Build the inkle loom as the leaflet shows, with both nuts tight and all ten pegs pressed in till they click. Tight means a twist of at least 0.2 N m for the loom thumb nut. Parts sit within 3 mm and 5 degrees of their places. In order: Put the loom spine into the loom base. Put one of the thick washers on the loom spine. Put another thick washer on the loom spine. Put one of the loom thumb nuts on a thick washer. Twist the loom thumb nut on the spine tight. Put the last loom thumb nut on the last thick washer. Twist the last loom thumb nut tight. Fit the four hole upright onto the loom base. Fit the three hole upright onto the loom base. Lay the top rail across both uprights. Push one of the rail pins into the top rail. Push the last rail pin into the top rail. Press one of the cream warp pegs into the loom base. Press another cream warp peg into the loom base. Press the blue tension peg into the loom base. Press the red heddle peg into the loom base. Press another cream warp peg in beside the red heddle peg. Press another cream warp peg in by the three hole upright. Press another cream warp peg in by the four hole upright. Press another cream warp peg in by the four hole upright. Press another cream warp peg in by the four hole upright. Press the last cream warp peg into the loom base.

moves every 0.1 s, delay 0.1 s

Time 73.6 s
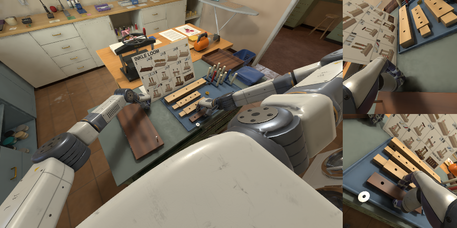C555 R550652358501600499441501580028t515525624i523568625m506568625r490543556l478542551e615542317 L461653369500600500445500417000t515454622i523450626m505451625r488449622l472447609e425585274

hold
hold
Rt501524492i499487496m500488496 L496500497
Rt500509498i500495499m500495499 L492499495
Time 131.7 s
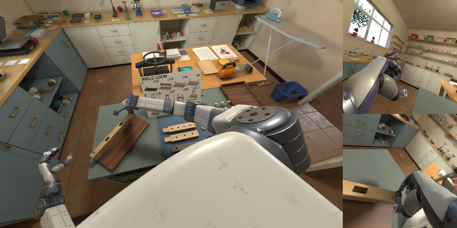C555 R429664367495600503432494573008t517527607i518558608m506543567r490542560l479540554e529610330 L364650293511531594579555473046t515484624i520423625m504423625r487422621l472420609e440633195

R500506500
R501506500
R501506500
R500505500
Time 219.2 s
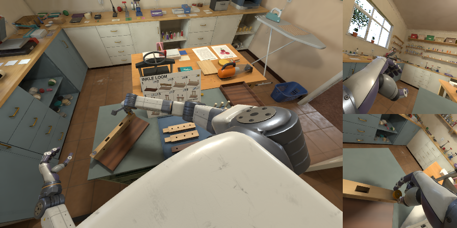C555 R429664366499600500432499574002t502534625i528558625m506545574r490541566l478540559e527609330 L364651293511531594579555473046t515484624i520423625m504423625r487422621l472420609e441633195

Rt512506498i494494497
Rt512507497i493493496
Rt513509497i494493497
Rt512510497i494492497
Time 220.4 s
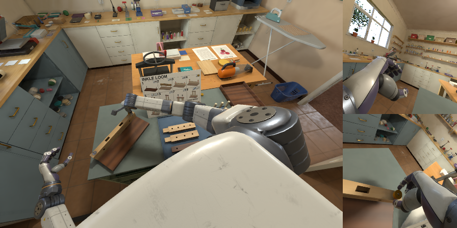C555 R429664366499600500432499574018t511524625i520569625m506545574r490541566l478540559e528609330 L364651293511531594579555473046t515484624i520423625m504423625r487422621l472420609e441633196

Rt490509500i510492500
Rt499510500i501491499
Rt507512499i494489498
Rt509512499i492488497
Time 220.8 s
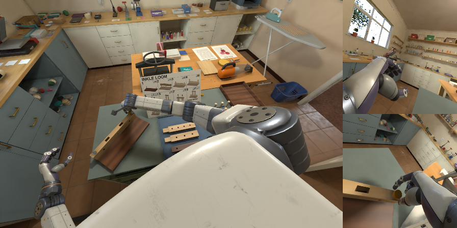C555 R429664366499600500432499574003t500534625i531559625m506545574r490541566l478540559e527609330 L364651293511531594579555473046t515484624i520423625m504423625r487422621l472420609e441633196

Rt510507500i495493498
Rt510506500i495493498
Rt511506499i494493497
Rt511506498i493493497
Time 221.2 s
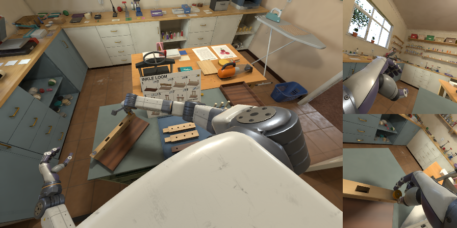C555 R429664366499600500432499574004t503533625i528560626m506545574r490541566l478540559e527610330 L364651293511531594579555473046t515484624i520423625m504423625r487422621l472420609e441633196

Rt512507497i493493496
Rt512508497i494492496
Rt511510497i494492497
Rt509511497i495491497
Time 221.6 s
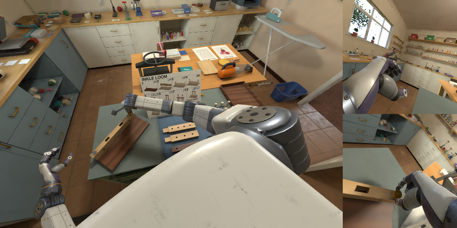C555 R429664366499600500432499574010t511529625i520563625m506545574r490541566l478540559e528609329 L364651293511531594579555473046t515484624i520423625m504423625r487422621l472420609e441633195

Rt508512497
Rt503498500i498503500
Rt502495500i499506501
Rt500495500
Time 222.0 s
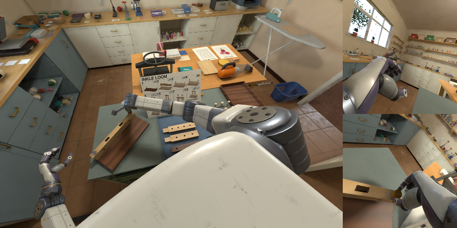C555 R429664366499600500432499574012t516527625i515565625m506545574r490541566l478540559e527610329 L364651293511531594579555473046t515484624i520423625m504423625r487422621l472420609e440633195

Rt494497500i505504500
Rt487501500i512499500
Rt483506500i516494500
Rt487509500i513492500
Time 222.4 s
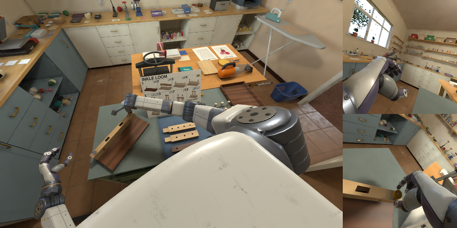C555 R429664366499600500432499574017t508524625i523569626m506545574r490541566l478540559e527610330 L364651293511531594579555473046t515484624i520423625m504423625r487422621l472420609e441633196

Rt495510499i505491499
Rt504512499i497490498
Rt509512499i493488497
Rt510506500i494492498
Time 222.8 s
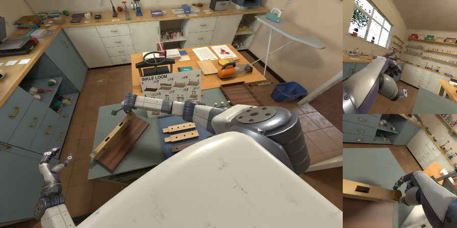C555 R429664366499600500432499574001t500535625i530558625m506545574r490541566l478540559e527609330 L364651293511531594579555473046t515484624i520423625m504423625r487422621l472420609e441633196

hold
Rt510505499i495494497
Rt511505499i495494497
Rt512506498i494494497
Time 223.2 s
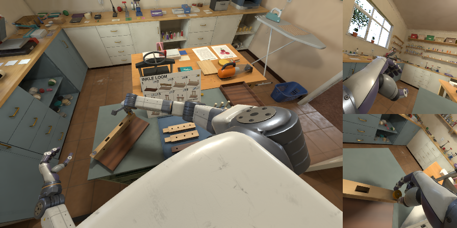C555 R429664366499600500432499574003t503534625i527559625m506545574r490541566l478540559e527609330 L364651293511531594579555473046t515484624i520423625m504423625r487422621l472420609e441633195

Rt512507498i493494497
Rt513508497i493493497
Rt512510497i494492497
Rt510511497i496491497
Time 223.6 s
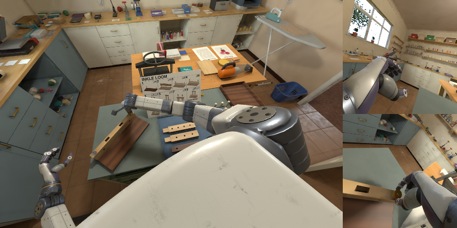C555 R429664366499600500432499574009t509530625i520563625m506545574r490541566l478540559e527609330 L364651293511531594579555473046t515484624i520423625m504423625r487422621l472420609e441633195

Rt505499500i497502500
Rt503496500i498505501
Rt502495499i499506500
Rt497496500i502504500
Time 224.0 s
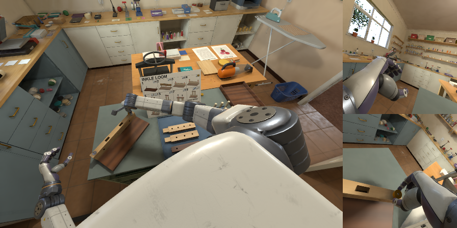C555 R429664366499600500432499574014t516526625i515567626m506545574r490541566l478540559e527610330 L364651293511531594579555473046t515484624i520423625m504423625r487422621l472420609e440633196

Rt489500500i509501500
Rt484505500i515496500
Rt484509500i515493500
R500501500t492509500i508492500
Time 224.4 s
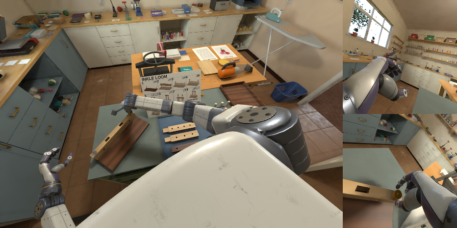C555 R429664366499600500432499574015t504526625i527567626m506545574r490541566l478540559e527609330 L364651293511531594579555473046t515484624i520423625m504423625r487422621l472420609e441633195

Rt501510500i500490499
Rt508512499i494488497
Rt509511499i493489497
Rt510506500i495493498
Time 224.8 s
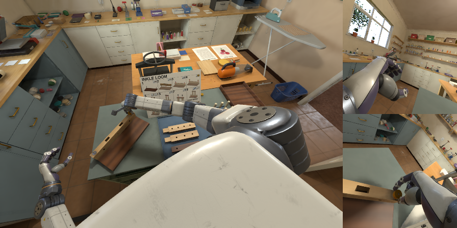C555 R429664366499600500433499574001t501535625i530558625m506545574r490541566l478540559e527610329 L364651293511531594579555473046t515484624i520423625m504423625r487422621l472420609e441633196

Ri495494498
Rt511505499i495494497
Rt512506498i494494497
Rt513507498i493494497
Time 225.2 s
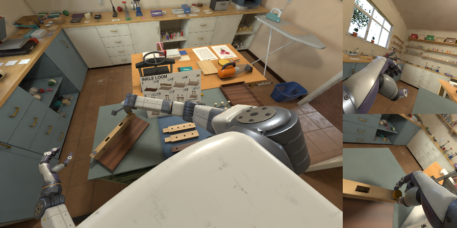C555 R429664366499600500432499574005t503533625i527560626m506545574r490541566l478540559e527610329 L364651293511531594579555473046t515484624i520423625m504423625r487422621l472420609e441633195

Rt513508497i493493497
Rt512510497i493492497
Rt511511497i495491497
Rt509512497
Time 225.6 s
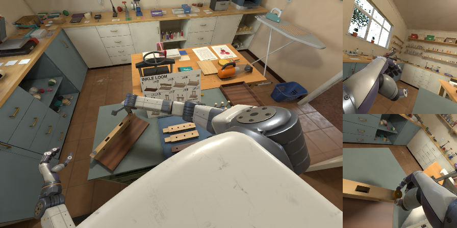C555 R429664366499600500432499574010t510529625i519563626m506545574r490541566l478540559e527610329 L364651293511531594579555473046t515484624i520423625m504423625r487422621l472420609e441633195

Rt505498500i498504500
R500499500t504495500i499506500
Rt501495500i500506500
Rt493497500i506503500
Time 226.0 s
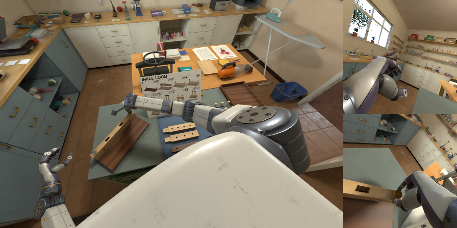C555 R429664366499600500432499574015t517525625i515567625m506545574r490541566l478540559e527610329 L364651293511531594579555473046t515484624i520423625m504423625r487422621l472420609e441633196

Rt486503500i513498500
Rt483507500i516493500
Rt488509500i511492500
Rt497510499i503491499
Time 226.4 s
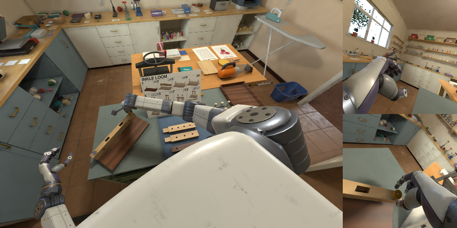C555 R429664366499600500432499574013t501527626i530565626m506545574r490541566l478540559e527609330 L364651293511531594579555473046t515484624i520423625m504423625r487422621l472420609e441633195

Rt506512499i496489498
Rt509512499i493488497
Rt510506500i495493498
Ri495494498
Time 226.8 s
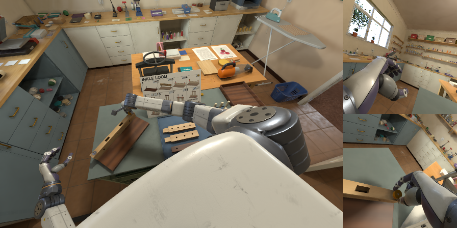C555 R429664366499600500433499574001t501535625i529558625m506545574r490541566l478540559e527610330 L364651293511531594579555473046t515484624i520423625m504423625r487422621l472420609e441633196

Rt510505499i494494497
Rt511506498i494494497
Rt512506498i493494497
Rt513507498i493494497
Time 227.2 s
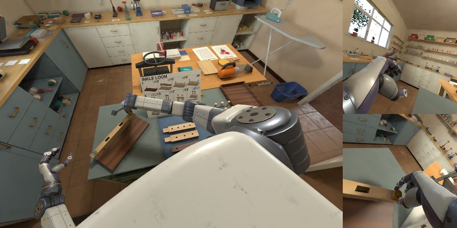C555 R429664366499600500432499574005t504532625i525560625m506545574r490541566l478540559e527610329 L364651293511531594579555473046t515484624i520423625m504423625r487422621l472420609e441633195

Rt513508498i493493497
Rt513510497i495492497
hold
Rt507498500i497503500
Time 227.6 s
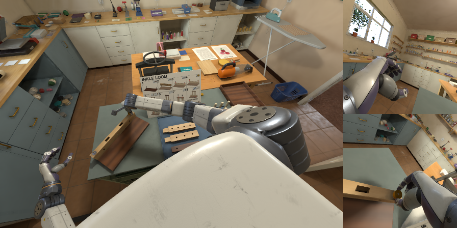C555 R429664366499600500432499574010t510529625i518563625m506545574r490541566l478540559e527610329 L364651293511531594579555473046t515484624i520423625m504423625r487422621l472420609e441633195

Rt506495500i498506500
Rt504495500i498506500
R500500500t497497500i504504500
Rt488501500i511500500
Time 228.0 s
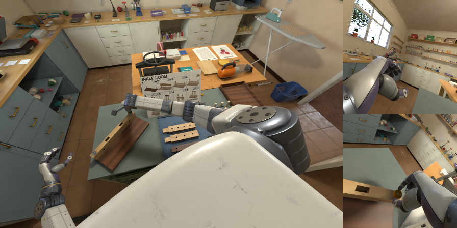C555 R429664366499600500432499574017t517524625i515569625m506545574r490541566l478540559e527610330 L364651293511531594579555473046t515484624i520423625m504423625r487422621l472420609e441633196

Rt483506500i516495500
Rt485508500i514492500
Rt493509500i506491500
Rt503511500i498490499
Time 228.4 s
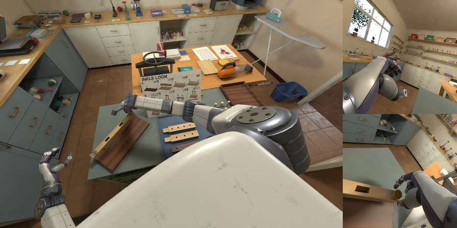C555 R429664366499600500432499574012t500528625i530565625m506545574r490541566l478540559e527610329 L364651293511531594579555473046t515484624i520423625m504423625r487422621l472420609e441633195

Rt509512499i493488497
Rt511508500
Ri495494498
Rt510505499i495494498
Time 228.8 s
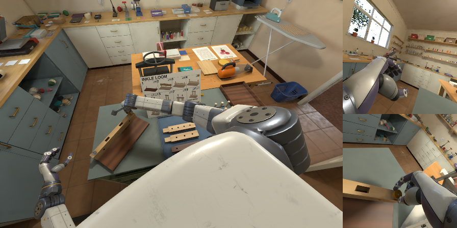C555 R429664366499600500432499574001t502535625i529558625m506545574r490541566l478540559e527610329 L364651293511531594579555473046t515484624i520423625m504423625r487422621l472420609e441633195

Rt511505499i494494498
Rt512505498i493495497
Rt514506498i493494497
Rt514507498i493494497
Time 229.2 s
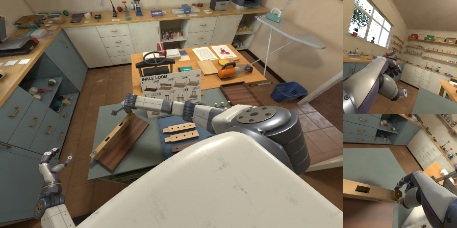C555 R429664366499600500432499574005t503533624i524560625m506545574r490541566l478540559e528610329 L364651293511531594579555473046t515484624i520423625m504423625r487422621l472420609e441633195

Rt515508498i494493498
hold
Rt511498500i496503500
Rt510496500i497505500
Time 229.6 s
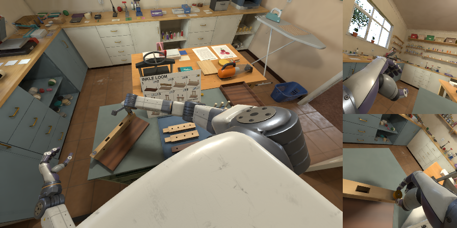C555 R429664366499600500432499573009t508529624i517563626m506545574r490541566l478540559e528610329 L364651293511531594579555473046t515484624i520423625m504423625r487422621l472420609e441633195

Rt507494500i497506500
Rt501496500i501504500
Rt492499500i508501500
Rt485504500i514497500
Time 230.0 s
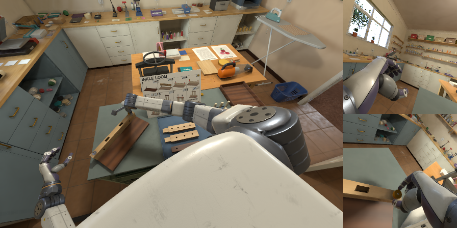C555 R429664366499600500432499574018t516524625i516569626m506545574r490541566l478540559e527610330 L364651293511531594579555473046t515484624i520423625m504423625r487422621l472420609e440633195

Rt483508500i515493500
Rt490509500i510492499
Rt499510500i501491499
Rt507512500i495489498
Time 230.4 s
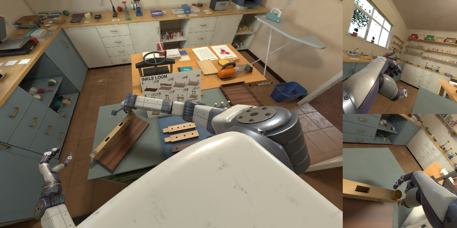C555 R429664366499600500432499574007t498531625i532562625m506545574r490541566l478540559e527610329 L364651293511531594579555473046t515484624i520423625m504423625r487422621l472420609e441633195

Rt509512499i493488497
Rt510507500i495492498
Rt510506499i495493497
Rt511506499i494493497
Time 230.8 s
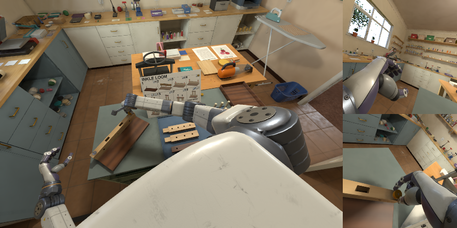C555 R429664366499600500433499574002t501535625i529559626m506545574r490541566l478540559e527610330 L364651293511531594579555473046t515484624i520423625m504423625r487422621l472420609e441633196

Rt512506498i493493497
Rt513506498i492493497
Rt514507498i493493497
Rt515507498i494492497
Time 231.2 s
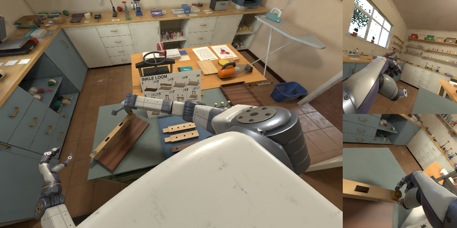C555 R429664366499600500432499574005t503533624i523562626m506545574r490541566l478540559e527609329 L364651293511531594579555473046t515484624i520423625m504423625r487422621l472420609e441633195

Rt515508498i495492497
hold
Rt509507499i498494498
Rt509500500i499501499
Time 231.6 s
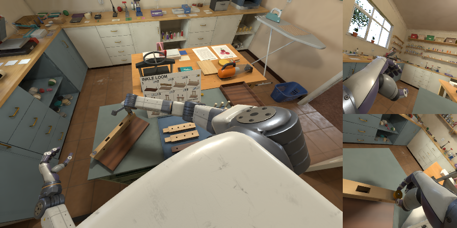C555 R429664366499600500432499573009t508529624i517563625m506545574r490541566l478540559e528610330 L364651293511531594579555473046t515484624i520423625m504423625r487422621l472420609e441633196

Rt509494501i498506500
Ri498506500
Rt503496500
Rt500498500i500502500
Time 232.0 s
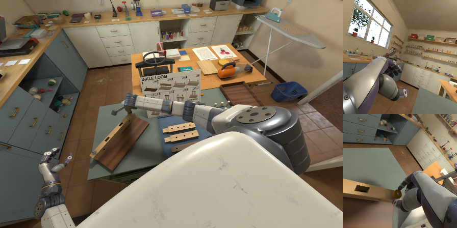C555 R429664366499600500432499574017t517524625i515569625m506545574r490541566l478540559e527610330 L364651293511531594579555473046t515484624i520423625m504423625r487422621l472420609e440633195

Rt499499500i501501500
Rt500501500i499500500
Rt499500500i499500500
Rt499500499i500501500m500499500r500499500l500499500
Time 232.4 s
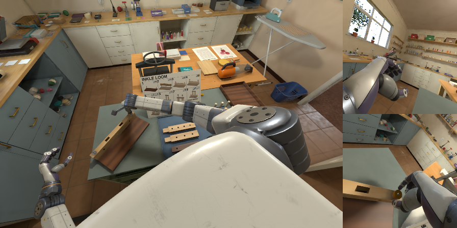C555 R429664366499600500432499574019t516523625i515570625m506545574r490541566l478540559e527610329 L364651293511531594579555473046t515484624i520423625m504423625r487422621l472420609e441633195

Ri501500500
Rt499498500i500502500
R500501500i500502500l501500500
hold
R500501500
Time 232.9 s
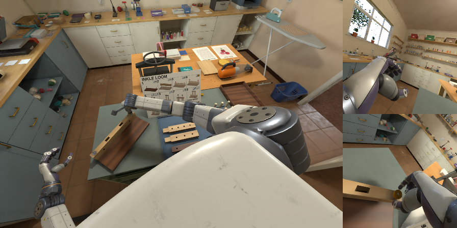C555 R429664366499600500433499574021t515522625i515572625m506544574r490540566l479539560e527610329 L364651293511531594579555473046t515484624i520423625m504423625r487422621l472420609e441633196

R500501500
hold
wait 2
R500501500
hold
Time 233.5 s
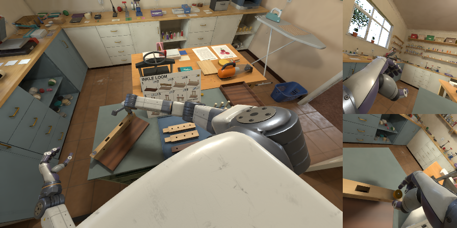C555 R429664366499600500433499574022t515521625i515572625m506544574r490540566l479539560e527610329 L364651293511531594579555473046t515484624i520423625m504423625r487422621l472420609e441633196

hold
R500500500
hold
R500501500
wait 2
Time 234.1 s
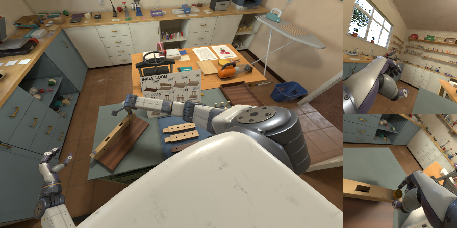C555 R429665366499600500432499574022t515521625i515572625m506544574r490540566l479539560e527610329 L364651293511531594579555473046t515484624i520423625m504423625r487422621l472420609e441633196

hold
R500499500
hold
R500498500
R500498500
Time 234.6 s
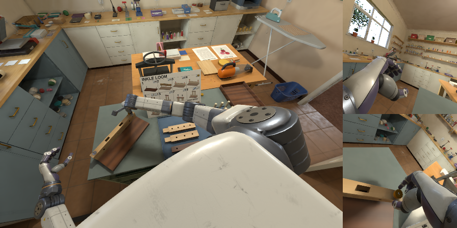C555 R429665366499600500432499574022t515521625i515572625m506544574r490540566l479539560e527610329 L364651293511531594579555473046t515484624i520423625m504423625r487422621l472420609e441633196

R500497500
hold
R500498500
hold
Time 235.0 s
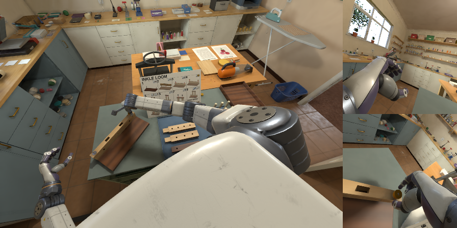C555 R429664366499600500432499574022t515521625i515572625m506544574r490540566l479539560e527610329 L364651293511531594579555473046t515484624i520423625m504423625r487422621l472420609e441633196

hold
hold
Rt500507500i500495500
hold
Rt500507500i500495500
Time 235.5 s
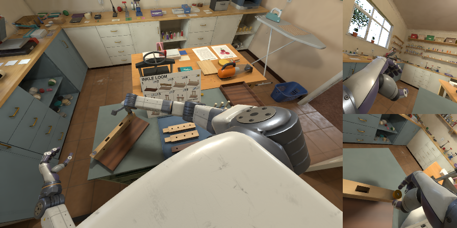C555 R429664366499600500432499574020t515522625i515572625m506544574r490540566l479539560e527610330 L364651293511531594579555473046t515484624i520423625m504423625r487422621l472420609e441633196

Rt500506500i500495500
Rt500501499i500495500
Ri500497500
Rt500507498i500495498m500500499
Rt501513497i501490497m500500497r500500497l500500498
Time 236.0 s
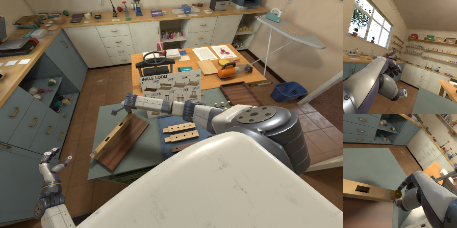C555 R429664366499600500433499574013t515527625i515566626m506544574r490540566l479539560e528610329 L364651293511531594579555473046t515484624i520423625m504423625r487422621l472420609e441633196

hold
Rt501508499i501495499m500500497r500500497l501500497
Rm500500497r500500497
Rm500500497r500500497l500500498
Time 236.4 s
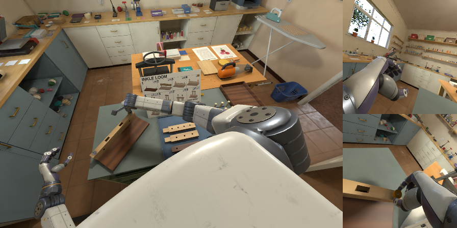C555 R429664366499600500433499574011t515528625i515566625m507544571r490540563l479539557e527610330 L364651293511531594579555473046t515484624i520423625m504423625r487422621l472420609e440633196

Rm500500497r500500497l500500498
hold
Rm500500497r500501498l500501498
hold
hold
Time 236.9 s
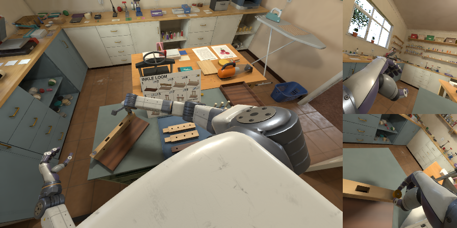C555 R429664366499600500433499574012t515528625i515566625m507544567r490541559l479540554e527610330 L364651293511531594579555473046t515484624i520423625m504423625r487422621l472420609e440633196

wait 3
R500500500500503500500
R500500500500509500500
R500500500500515500500
R500500500500517500500
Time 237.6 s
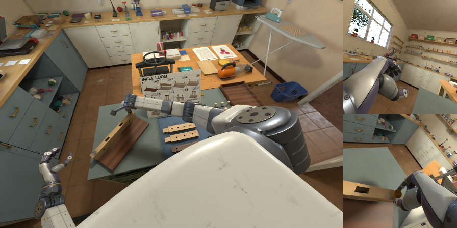C555 R429664366499600500436499577012t515528625i515566625m507544566r490541559l479540553e527610329 L364651293511531594579555473046t515484624i520423625m504423625r487422621l472420609e440633195

R500500501500517500500t501508498r499501500
R499501500500517500500t502509497i501493498r499501499l500501499
R500501500500517500500t503511497i501492498m500501499
R500500500500517500500t503512497i501491498m500501498r500501498l500501498
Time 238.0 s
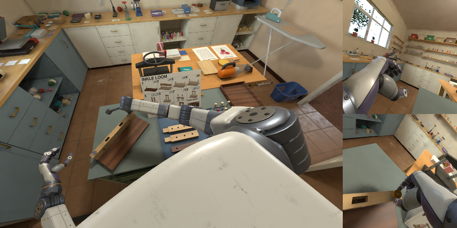C555 R429664366499600500456499590011t513529625i516565625m507544566r490542559l479540553e522612325 L364651293511531594579555473046t515484624i520423625m504423625r487422621l472420609e440633196

R500500500500516500500t504513497i501490497r500501498
R500500500500517500500t505514497i501489497m500500498
R500500500500517500500
R500500500500517499500t507514496
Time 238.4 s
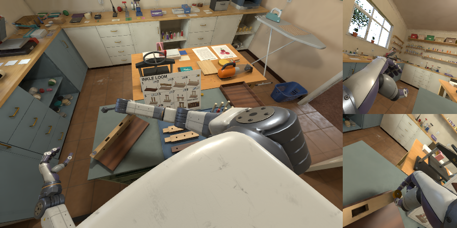C555 R429664366498600500475499597010t512529624i516564625m507545564r490543557l478541552e517613322 L364651293511531594579555473046t515484624i520423625m504423625r487422621l472420609e441633196

R500500500500494500500t508514496
hold
Rt510514497
hold
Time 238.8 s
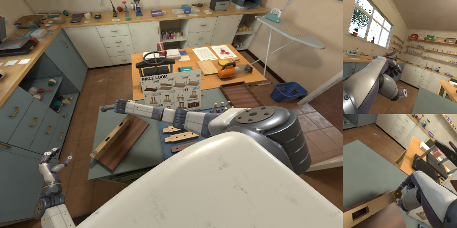C555 R429664366498600500479499598010t513530624i516564625m507545563r490543556l478541551e517613321 L364651293511531594579555473046t515484624i520423625m504423625r487422621l472420609e441633196

hold
Rt503507498i500495498
Rt500500499i500500501
Rt500498500i500502500
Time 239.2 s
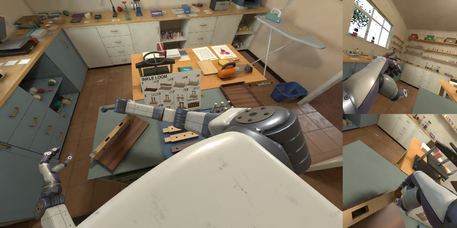C555 R429664366498600500478499598010t513529625i516564625m507545563r490543556l478541551e517613321 L364651293511531594579555473046t515484624i520423625m504423625r487422621l472420609e441633196

Rt500496500i500504500
Rt501497500
hold
Rt501498500m500499504r500499502l500499501
